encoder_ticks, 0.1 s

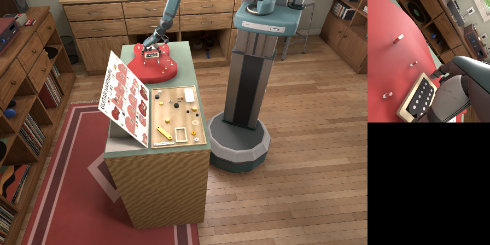R joints 77 64 93 -14 -19, 202 -591 920, -18 -8 -98, 48 -88 -2, 71, tips 15 -12 123, 15 105 123, 6 44 74. Torso joints 844. Base. Camera 1381 177 1728, -63 -30 -72, -41 91 -2
2922,2780,3102,1883,1830,71,15,-12,123,15,105,123,6,44,74,844,0,0,2048

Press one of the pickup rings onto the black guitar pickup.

2921,2768,3112,1880,1830,72,15,-12,123,15,105,123,6,44,74,844,0,0,2048
